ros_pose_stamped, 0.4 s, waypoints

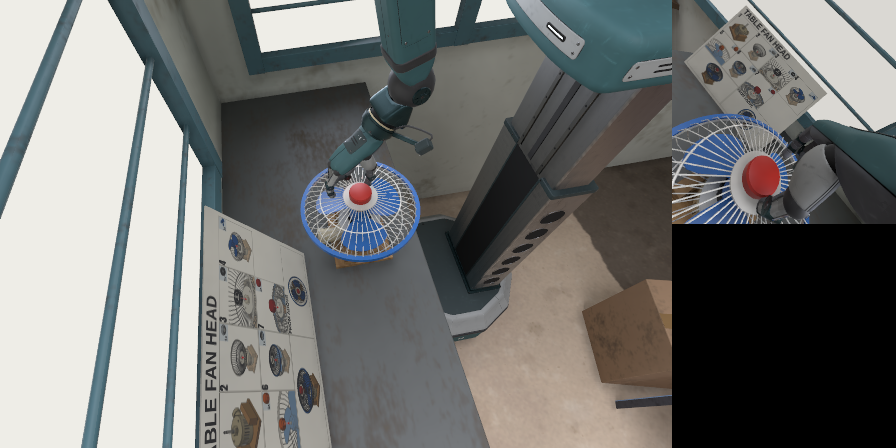R 437 89 200, 0 0 -100, 98 19 0, 42, tips 15 7 124, 15 86 125, 6 44 74. Camera 520 510 779, -6 -50 -86, -98 17 -3
pose: {position: {x: 0.4365, y: 0.0891, z: 0.1997}, orientation: {x: 0.636, y: 0.771, z: 0.001, w: 0.000}}
gripper: {position: 0.0425}
thumb: {thumb_x: 0.0152, thumb_y: 0.0071, thumb_z: 0.1240}
index: {index_x: 0.0148, index_y: 0.0856, index_z: 0.1250}
middle: {middle_x: 0.0064, middle_y: 0.0435, middle_z: 0.0738}

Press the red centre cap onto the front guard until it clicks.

pose: {position: {x: 0.4357, y: 0.0886, z: 0.2001}, orientation: {x: 0.637, y: 0.771, z: 0.001, w: 0.001}}
gripper: {position: 0.0421}
thumb: {thumb_x: 0.0145, thumb_y: 0.0076, thumb_z: 0.1240}
index: {index_x: 0.0148, index_y: 0.0858, index_z: 0.1250}
middle: {middle_x: 0.0062, middle_y: 0.0436, middle_z: 0.0734}
